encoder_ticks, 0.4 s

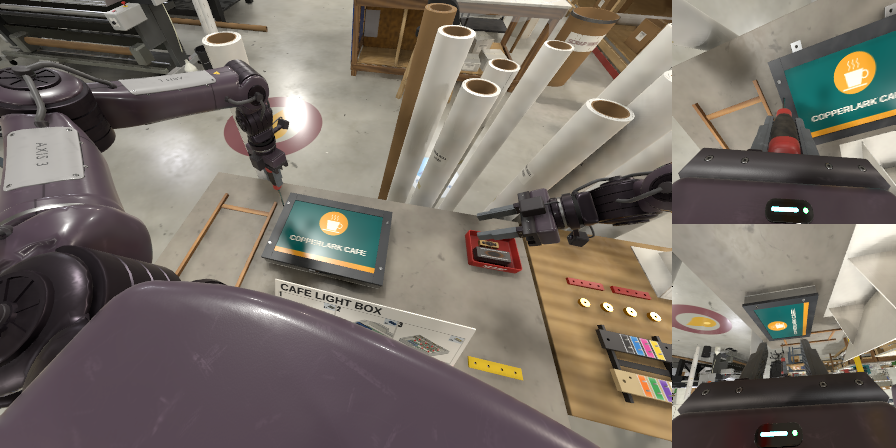R joints 83 58 -86 88 -66 37 31, 517 -185 1176, -6 70 -71, -100 -8 1, 47. L joints 102 61 -114 86 -77 6 -81, 504 399 1106, 0 0 -100, -26 -97 0, 29. Torso joints 929. Base. Head 23 57. Camera 121 28 1626, 49 21 -84, 39 -92 0
2992,2712,1065,3044,1295,2467,2401,47,3208,2741,749,3022,1177,2122,1131,29,929,0,0,2048,2308,2699

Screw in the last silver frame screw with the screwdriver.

2992,2711,1064,3041,1296,2467,2400,47,3217,2803,759,3114,1162,2093,1687,0,929,0,0,2048,2308,2699
